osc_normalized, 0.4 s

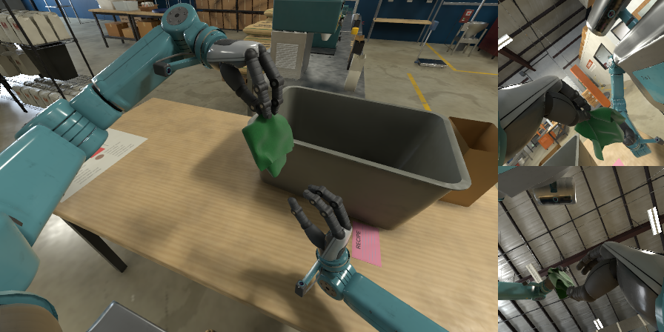R 375 30 279, 31 81 50, -18 -47 86, 39, tips 16 20 124, 21 74 125, 4 74 125. L 412 121 426, -20 -60 -77, 24 73 -64, 0, tips 15 -40 125, 24 -52 126, 4 -51 125. Head 22 42. Camera 113 31 582, 69 28 -67, 37 -93 0

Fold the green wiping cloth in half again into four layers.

[-0.008, 0.031, 0.263, 0.258, -0.097, 0.000, 0.54, 0.001, 0.043, -0.006, 0.000, -0.035, -0.003, 0.000, -0.022, -0.003, 0.000, 0.000, 0.000, 0.000, 0.000, 0.000, 1.00, 0.000, 0.000, 0.000, 0.000, 0.000, 0.000, 0.000, 0.000, 0.000, 0.000, 0.000]
